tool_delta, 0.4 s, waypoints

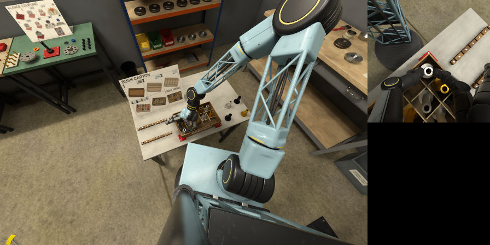R 7 802 328, -23 88 -41, -92 -5 39, 17, tips 0 -22 175, 30 125 156, 0 18 177, -30 127 155. Base. Head 13 65. Camera 887, 0 90 43, 100 0 0

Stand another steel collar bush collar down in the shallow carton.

R496500504500500500485t500514494i500499501m500481492r500499500 B500500500
